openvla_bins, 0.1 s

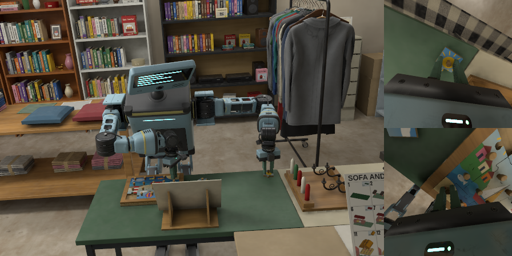R -92 245 1874, 6 92 39, -49 36 -79, 11. L 393 222 1887, 7 93 37, 98 -13 15, 26. Base. Camera 962, -6 -92 -38

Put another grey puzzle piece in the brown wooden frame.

128 128 128 128 128 128 97 128 128 128 128 128 128 0 128 128 128
